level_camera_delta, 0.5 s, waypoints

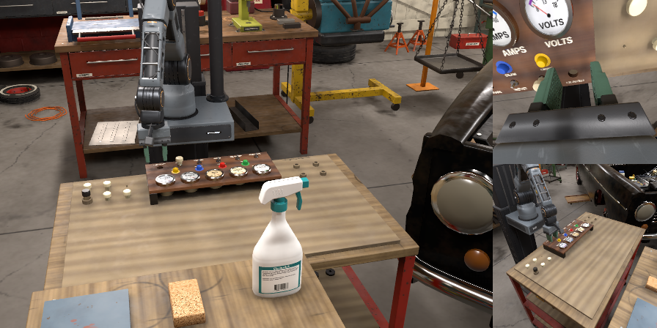R -284 723 1489, 0 100 0, -98 0 -22, 42. Base. Camera 845, 0 45 89, 100 0 0

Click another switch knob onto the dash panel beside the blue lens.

R420532437500500501500 B500500500
